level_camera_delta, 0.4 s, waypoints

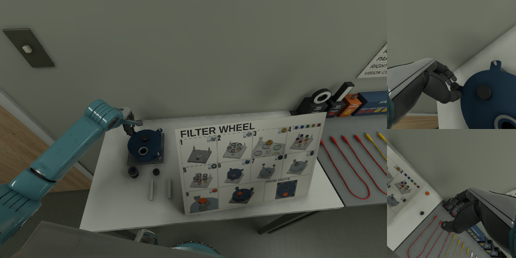R 507 276 259, 0 100 0, -21 0 98, 34, tips 15 22 125, 24 72 125, 6 71 125. L -249 549 428, 1 100 0, 19 0 -98, 27, tips 15 -26 125, 24 -68 126, 6 -68 125. Base. Head 10 52. Camera 619, 0 79 61, 100 0 0

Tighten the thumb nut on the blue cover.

R500500500t500500500i500500500m500500500 L500501500500397501499t500500500i500499500m501500500 B500500500
